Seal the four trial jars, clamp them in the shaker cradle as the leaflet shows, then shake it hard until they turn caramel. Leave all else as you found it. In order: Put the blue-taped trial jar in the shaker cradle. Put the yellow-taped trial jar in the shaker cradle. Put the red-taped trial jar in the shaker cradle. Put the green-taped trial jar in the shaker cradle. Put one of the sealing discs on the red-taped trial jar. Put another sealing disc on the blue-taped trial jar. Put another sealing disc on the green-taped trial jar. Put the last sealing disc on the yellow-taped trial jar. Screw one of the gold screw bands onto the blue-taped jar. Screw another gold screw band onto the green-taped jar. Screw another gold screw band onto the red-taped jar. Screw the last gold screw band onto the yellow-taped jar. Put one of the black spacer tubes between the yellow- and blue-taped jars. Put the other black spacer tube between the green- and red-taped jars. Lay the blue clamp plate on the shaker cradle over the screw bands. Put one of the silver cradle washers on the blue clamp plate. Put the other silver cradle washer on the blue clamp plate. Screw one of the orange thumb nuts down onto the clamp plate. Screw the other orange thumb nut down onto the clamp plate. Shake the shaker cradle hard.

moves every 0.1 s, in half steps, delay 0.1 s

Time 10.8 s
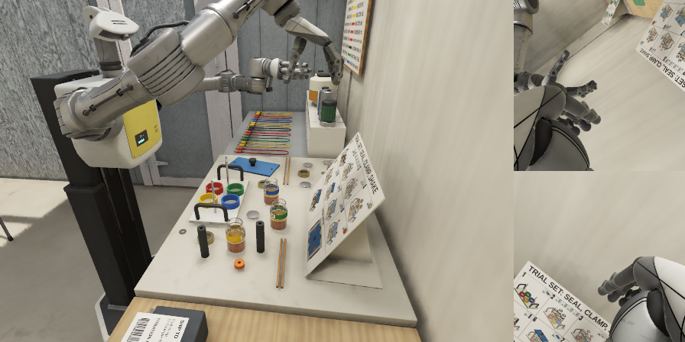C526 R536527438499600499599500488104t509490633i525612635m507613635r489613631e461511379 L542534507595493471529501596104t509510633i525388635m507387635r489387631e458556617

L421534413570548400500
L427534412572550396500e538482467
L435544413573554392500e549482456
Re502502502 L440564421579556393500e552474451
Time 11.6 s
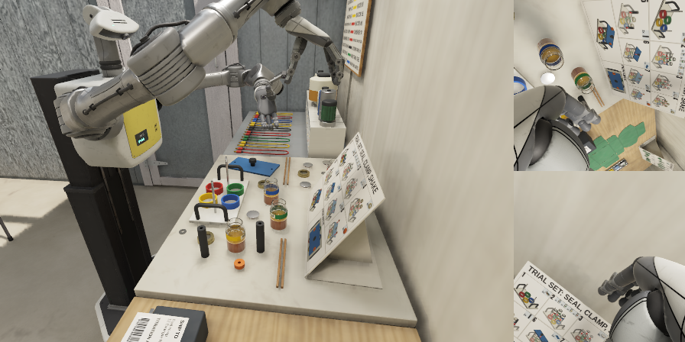C526 R537527438499600499599501488104t509490633i525612635m507613635r489613631e461511378 L510557474498488401484402512104t509510633i525388635m506387635r489387631e472546605

L480580553595552436500e523424459
L505562570590544442500e519426455
L522540580587536451500
L533518585579528456500
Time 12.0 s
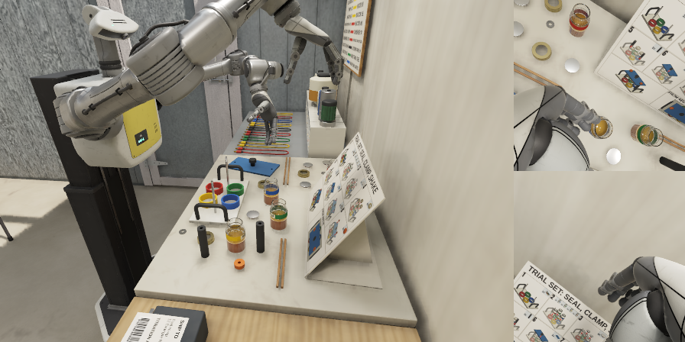C526 R536527438499600499599500488104t509490633i525612635m507613635r489613631e461511378 L505577484473558423437429469104t509510633i525388635m506387635r489387631e476530597

L539498584572522463500
L538484578564516468500
L535476568557510473500
L530470559547506476500
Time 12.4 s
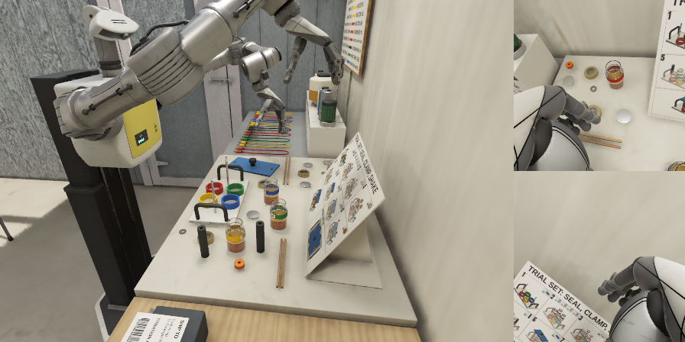C526 R536527438499600499599500488104t509490633i525612635m507613635r489613631e461511378 L513580503485593467415471455104t509510633i525388635m506387635r489387631e476517592

L522470548538504481500
L514474534529502486500
L509482521519500492500
L503490510511500495500
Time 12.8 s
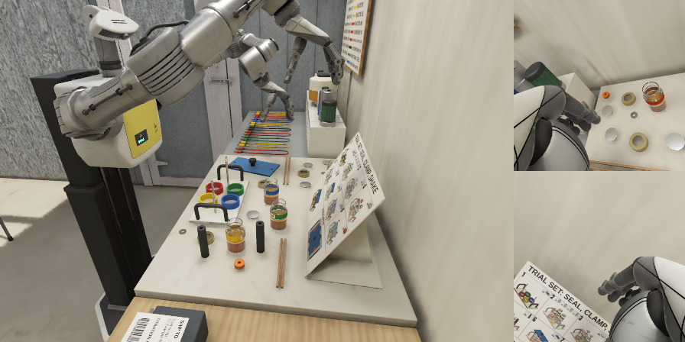C526 R536527438499600500599500488104t509490633i525612635m507613635r489613631e461511378 L520575515498600495412496454104t509510633i525388635m506387635r489387631e475510589

L498496502
hold
hold
hold
hold
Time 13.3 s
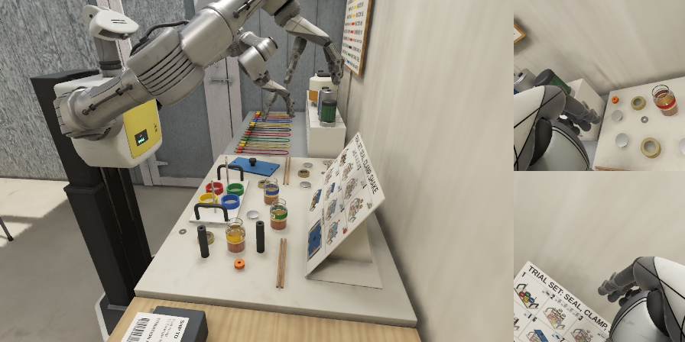C526 R536527438499600500599500488104t509490633i525612635m507613635r489613631e461511378 L521574516501600500412501453104t509510633i525388635m506387635r489387631e475509588

L494498499
hold
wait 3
Lr500505501
Lr499529498
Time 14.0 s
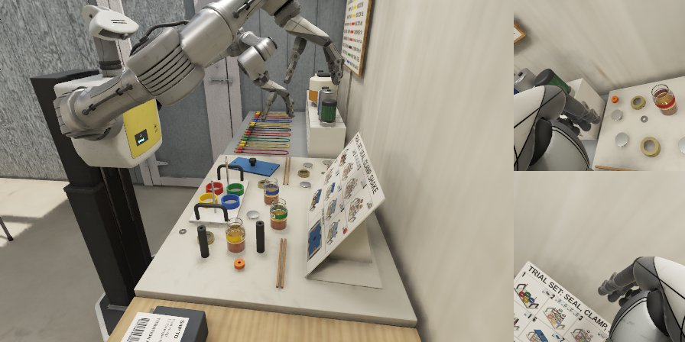C526 R536527438499600500599500488104t509490633i525612635m507613635r489613631e461511378 L520573516501600500411500453104t509510633i525388635m506387635r489387631e475509588

Li501500500r499563474
Lr501562447
Lr505535447
Lr502509469
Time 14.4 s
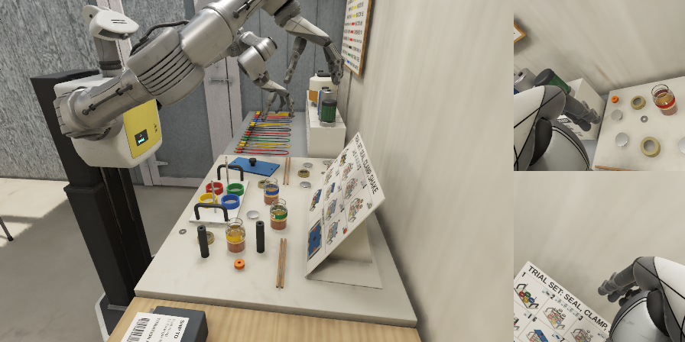C526 R536527438499600500599500488104t509490633i525612635m507613635r489613631e461511378 L520574516501600500412500453104t509510633i526388635m506387635r487449606e475509588

hold
Lr500500495
hold
Rr500495501
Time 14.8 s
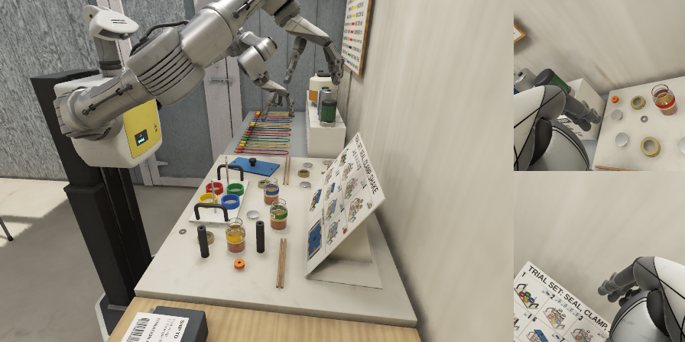C526 R536527438499600500599500488104t509490633i525612635m507613635r489613631e461511378 L520574516501600500412500453104t509510633i526388635m506387635r489457575e475509588

Rr499471498 Lr500500499
Ri501500500r499437474
Rr501438447
Rr505465447
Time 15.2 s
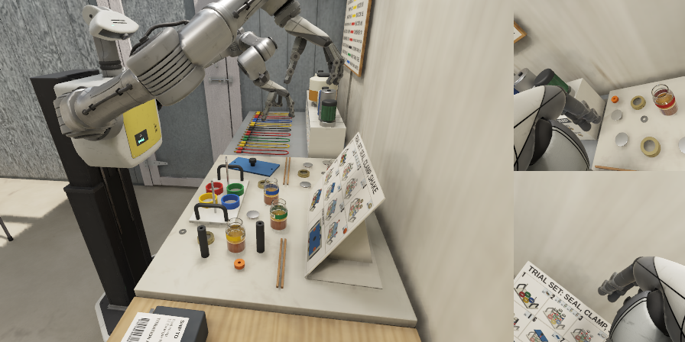C526 R536527438499600500599500488104t509490633i525612635m507613635r484579628e461511378 L520574516501600500411500453104t509510633i526388635m506387635r489456572e475509588

Rr503493468
Rr499498490
Rr500499495
L495504493t501495501i500503501m500503500
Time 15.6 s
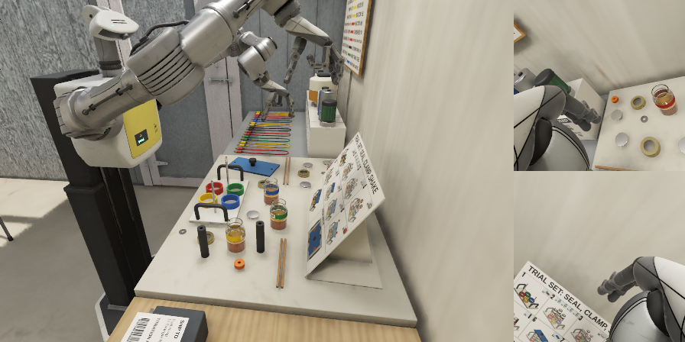C526 R536527438499600500599500488104t509490633i526612635m507613635r490544575e461511378 L520574516501600500411500453104t509510633i526388635m506387635r489457572e475509588

L490518471500502500500t501492501i500507501m500506500
L487538447t502490500i500510500m500509500
L485554427500504500500t502490500i500510500m500511500
L481564414500504500500t502490500i500509499m500511500
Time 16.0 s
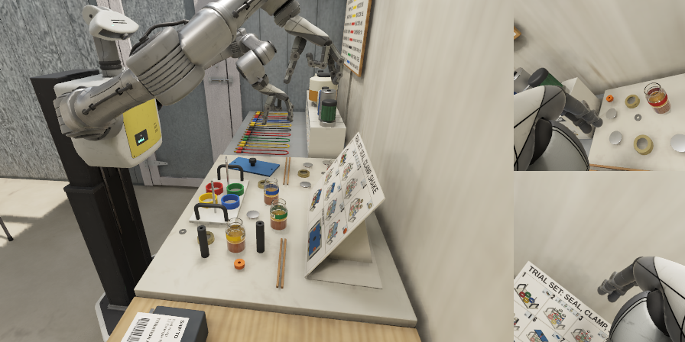C526 R536527438500600499599500488104t509490633i526612635m507613635r489543572e461511378 L519578511500600500411500454092t510502634i526395636m506393635r489457572e479511583

L481568410500506498500t501495500i500509500m500511500
L479570412t501495500i500504500m500505500
L481570410498504500500t501496500i500504500m500505500
L480570408498506500500t500492500i500504500r500500499
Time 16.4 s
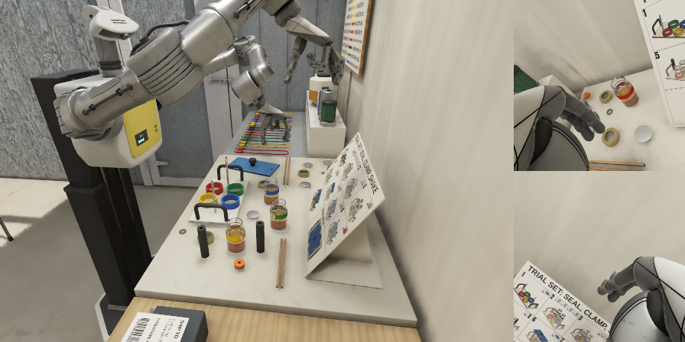C526 R536527437499600500599501488104t509490633i526612635m507613635r489543572e461511378 L516592493501600500410501457071t511493634i526406636m506406635r489457572e488518565

L481570410t500501500i500500499m500501500
L482564420500504498500t500501500i500501500m501500500
L486552433498504498500t500502500
L490536453498504498500r500500501
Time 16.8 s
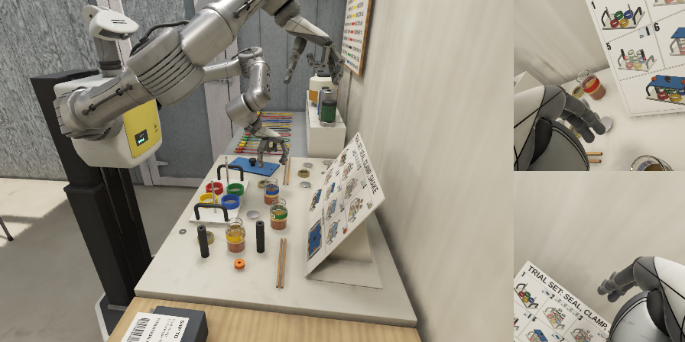C526 R536527437499600500599500488104t509490633i526612635m507613635r489543572e461511378 L512607474500600501408500460067t512490634i526407635m507408635r489457571e494528545

L493516479
hold
hold
hold
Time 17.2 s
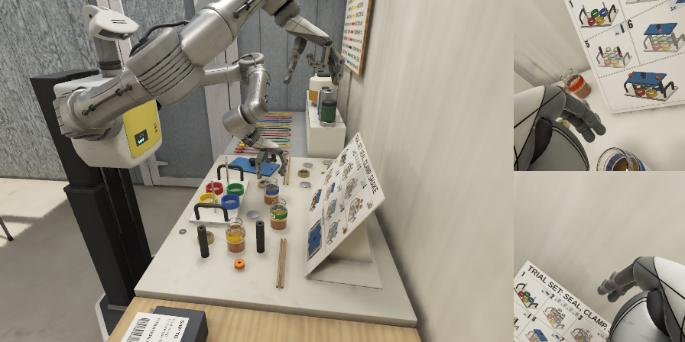C526 R536527437499600500599500488104t509490633i526612635m507613635r489543572e461511378 L511612467501600500408501461066t512490634i526409635m507408635r489457572e494532539

hold
hold
L500498504
hold
hold
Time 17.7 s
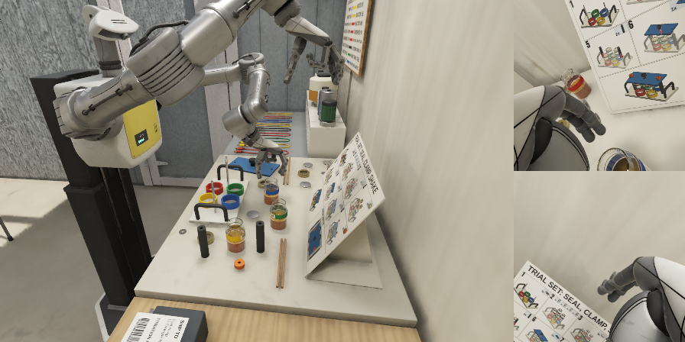C526 R536527437499600500599500488104t509490633i526612635m507613635r489543572e461511378 L511612468501600500408501461066t512490634i526409635m507408635r489457572e494531539

L498498502
hold
Lt500499500i500501500m499501500
L498510502t501496500i500504500m499505500
L498522502t501495500i500505500
L498530502t501495500i500505500m500505500
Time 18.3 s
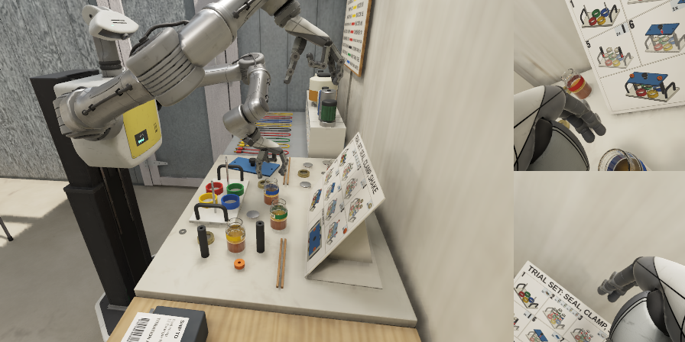C526 R536527437499600500599500488104t509490633i526612635m507613635r489543572e461511378 L511612468501600500408501461064t512489634i526410635m507409635r489457572e494532539

L498528500t501496500i500505500m500505500
L496520500t501496500i500505500m500505500
L496514502t501496500i500505500m500505500
Lt501496500i500505500m500505500
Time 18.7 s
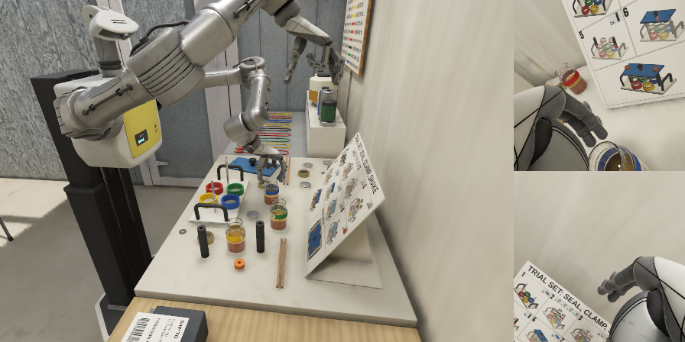C526 R536527437499600500599500488104t509490633i526612635m507613635r489543572e461511378 L511618468501600500408501461052t513484634i526416635m506416635r489457572e495535538

L498502502t501496500i500505500m500505500
Lt501496500i500505500m500505500
Lt501496500i500505500m500505500
Lt500498500i500502500m500501500
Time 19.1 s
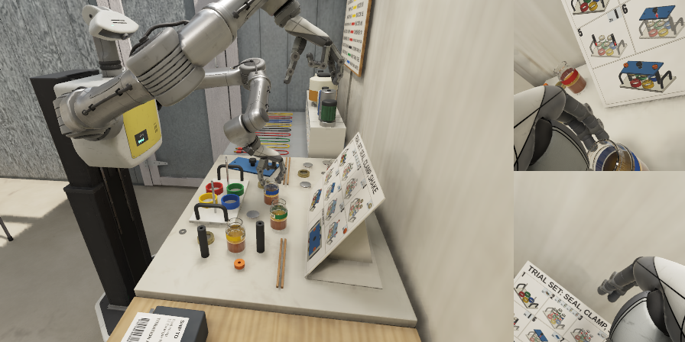C526 R536527437499600500599500488104t509490633i526612635m507613635r489543572e461511378 L511619468501600500408501461042t514479634i526422636m506422635r489457572e495536538

Lt501484497i499507498m500506498r500500498
Lt502472492i498513496m500512495r500500497
L498496502t503466489i498517495m500516494r500500497
L496478500t503468490r500500497
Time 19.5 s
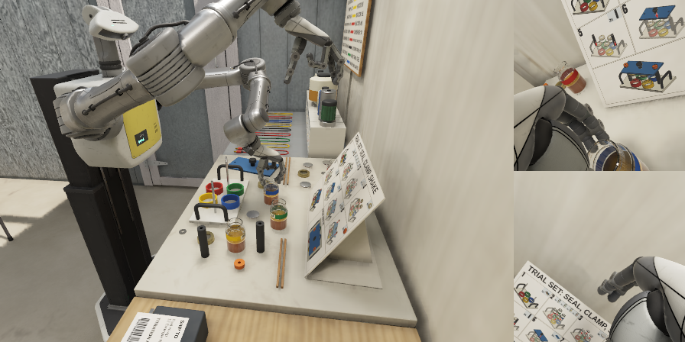C526 R536527437499600500599500488104t509490633i526612635m507613635r489543572e461511378 L511619468501600500408501461038t514477634i526423635m506423635r489456570e495536538

L490456499t503468490i498519495m499517494r500500497
L461440495t503469491i498518496m499516495r500500497
L430438487t502476494i498514497m500513496r500500497
L407452483500498500500t502472492i498516496m500514495r500499497
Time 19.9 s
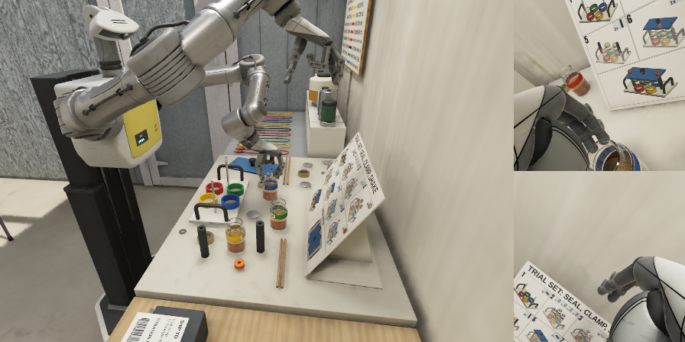C526 R536527437499600500599501488104t509490633i526612635m507613635r489543572e461511378 L508612468501600499408501461037t514477634i526423635m506424635r489456566e494532538

L395468483t503468490i498517495m500515494r500499497e490466449
L391484483t503467489i498518495m499516494r500499497e484456434
L393492481502498502500t503467489e478454422
L409502485t503467489r500499498e481478432
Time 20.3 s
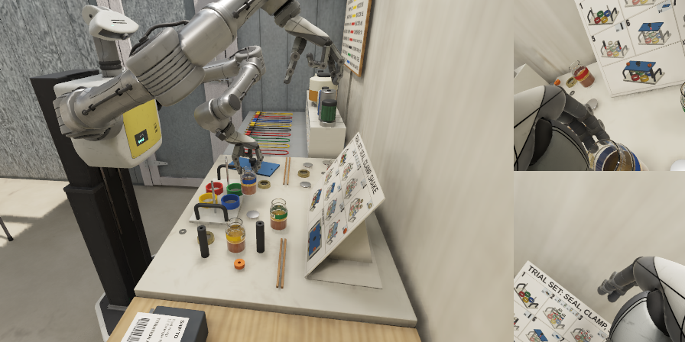C526 R536527437499600500599501488104t509490633i526612635m507613635r489543572e461511378 L488605464502600499408501461037t514477634i526424635m507424635r489455563e492524529

L434510490t503467489e490502453
L463510497t503467489r499499499e497512476
L486504500t503467489r499499499e499506490
Lt503467489
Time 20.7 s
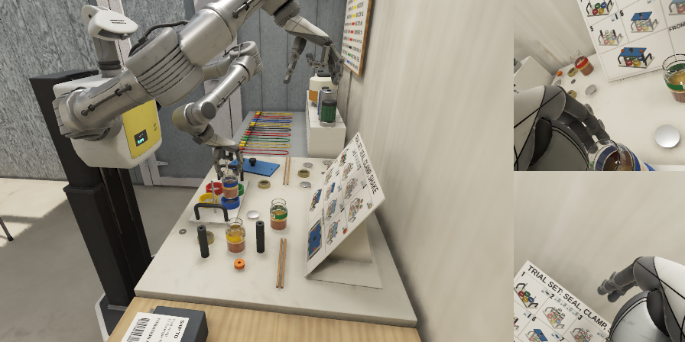C526 R536527437499600500599500488104t509490633i526612635m507613635r489543572e461511379 L474607461501600500408501460037t514477634i526424635m506424635r489454561e489521517

Lt503467489
Lt503467489
Lt502467489
Lt502467489
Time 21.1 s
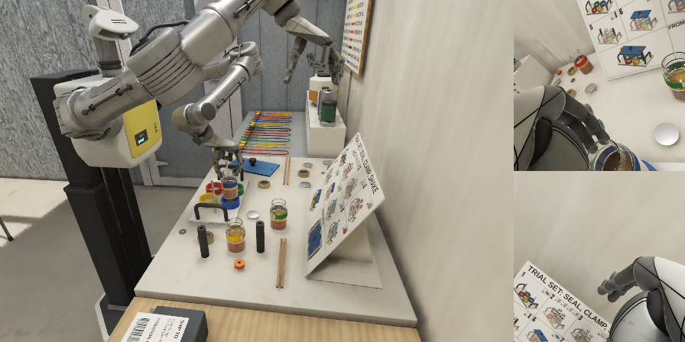C526 R536527437499600500599500488104t509490633i526612635m507613635r489543572e461511378 L474607461501600500408501460037t514477634i526424635m506424635r488454560e489521517

Lt502467489
L496500502t502467489
L496508502500504500500t502467489
L496514502500514500500t502467490
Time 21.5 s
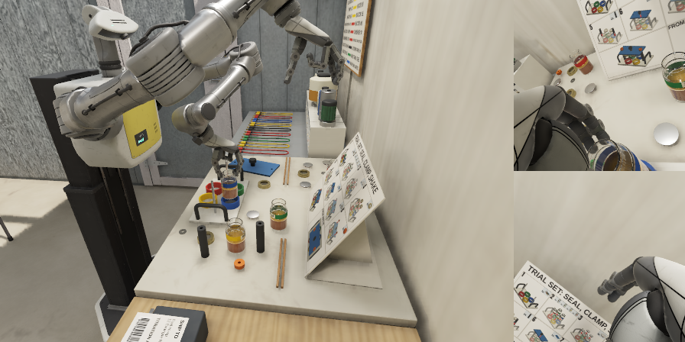C526 R536527437499600500599500488104t509490633i526612635m507613635r489543572e461511378 L474607461501600500408501460037t514477634i526424635m506424635r488454560e489521517

L496516502500526500500t502467490
L498514502500534500500t502467489
L497514504498538500500t502467489
L496518502498538500500t502467489
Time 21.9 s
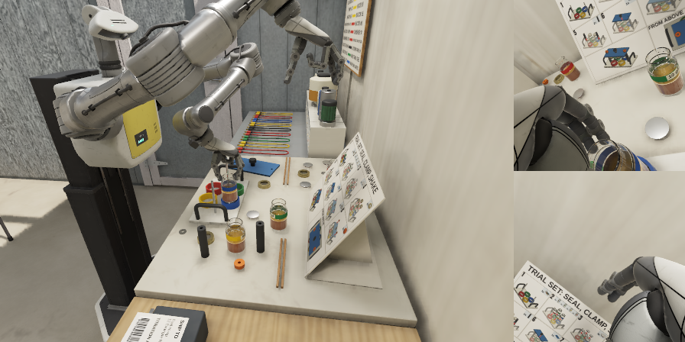C526 R536527437499600500599500488104t509490633i526612635m507613635r489543572e461511378 L474611461500600500403501475037t514477634i526424635m506424635r488454560e490522518

L496526502500534500500t502467489
L498526502500526500500t502467490
L498514500t502467490
Lt502467490
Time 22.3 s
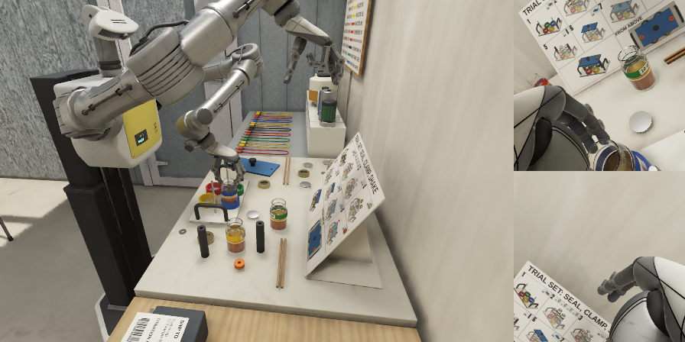C526 R536527437499600500599500488104t509490633i526612635m507613635r489543572e461511378 L473616461500600500400500499037t514477634i526424635m506424635r488454560e491523522

Lt502467489
L498500502t502467489
Rt501505501i500496501m500497500 Lt501481496i499510498m500509498
R498496502t501508501i500493501m500493500 Lt500498500i500501500m500501500
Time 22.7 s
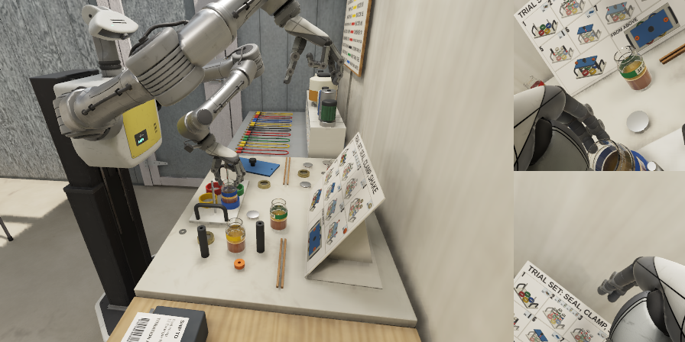C526 R536527437500600500599500488104t509490633i526612635m507613635r489543572e461511378 L473616461500600500400500501037t514477634i526424635m506424635r488454560e491523522

Rt502511500i500490500m500490500 L498498502t500501500i500499500m500499500
R496498502t502510500i500490500m500489500
R492510499500502500500t502510500i500491499m500489500 L500488502t500500499i500499500m500499500
R481530492500510500500t501505500i500491500m500489500 L507466505i500499500
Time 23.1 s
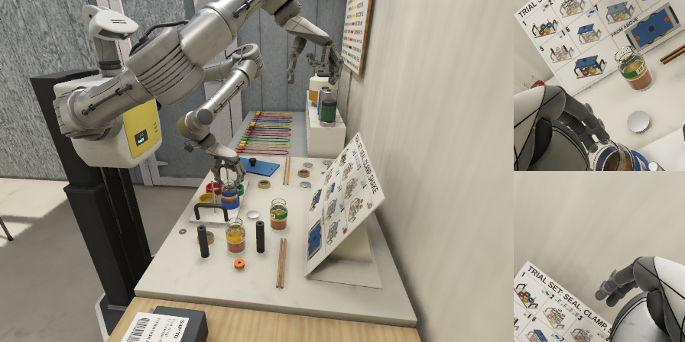C526 R536527437499600500599500488084t511502634i526601636m506603635r489543572e461511378 L473616461500600500400500501041t514479634i526422636m506422635r488454560e491523522

R466552482500516500500t501505500i500496500m500495500 L526450515t499503500i500496500m500496500
R452570474500522500500t500500499i500499500m501500500 L560450529t499506500i500493500m500492500r500502505
R446582471500524500500t500509500i500496500m500497500r500501499 L588462539t499509500i499490500m500489500
R442588473498526500500t500501500i500499500m500499500 L600476546t499508500i499490500m501489500r500500507
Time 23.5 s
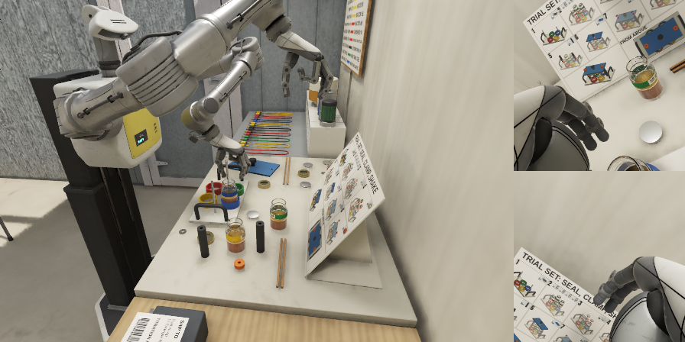C526 R530537433500600500597500477070t512508634i526594636m507594635r489543572e458515372 L480608464500600500400500500048t513482634i526418636m506418635r488454561e490517531

R440588473498526502500t500505501i500498500m500497500 L603486548m501494500r501501506
R440588473500526502500t500498500r500500501 L603492548r501501505
R440588471500526502500 L601496548r501501504
R439588467500528502500 L599498548500496498500
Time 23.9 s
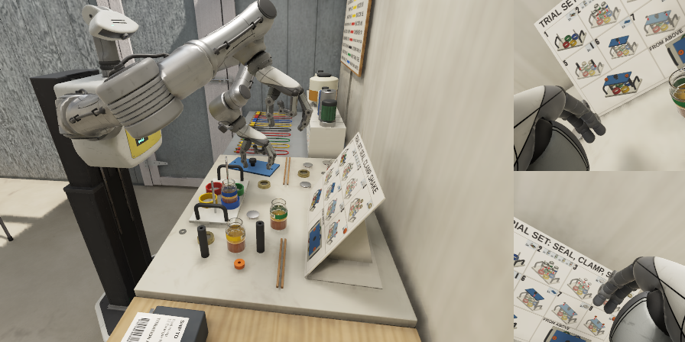C526 R520553428501600500592499462064t512512634i526592636m507592635r489544571e453522363 L498605472500600500400500500065t512489634i525409636m507409635r489456568e490515550

R441588467498528502500e481522474 L599500546500490498500r500500501
R442588469498526502500e481518476 L600504546500482498500
R442588469500526502500e483526478 L606506545498474498500
R442588469500526502500e485528480 L606508545498472498500
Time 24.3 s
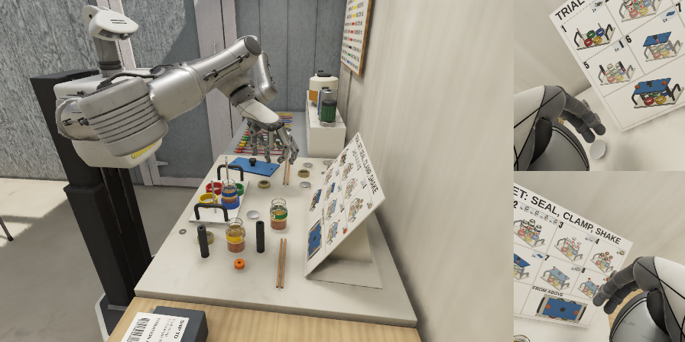C526 R506574420501600500582499443065t512510634i526591636m507591635r489544572e448527356 L523605483500600500400500494066t512490634i525408636m507409635r490456571e489518560

R442590469500526502500e488520487 L604508543500472498500
R442590471498526502500e493522489 L600508544500472498500
R442588471498526502500 L596508544500472498500
R444586471500526500500 L597506546500472498500
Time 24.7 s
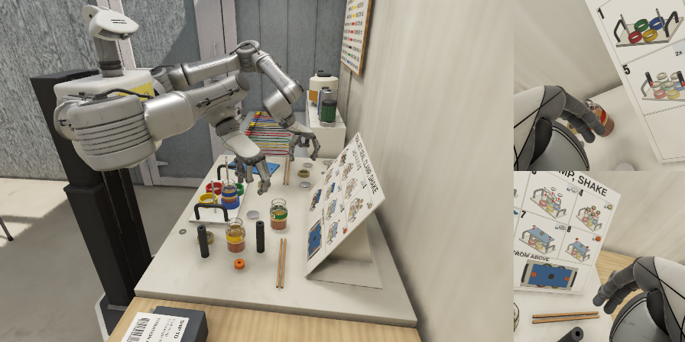C526 R495594413500600500570500428065t512510634i526591636m507591635r489544572e445532352 L545607492499600500403499474066t512490634i525408636m507409635r489456571e490523561

R448578472500524500500e495530493 L598506544500472498500
R459560477500520502500e498514496 L600508542500472496500
R472536487500512502500e500512500 L589512537500474496500
R485516496e502508504 L572512529502480498500
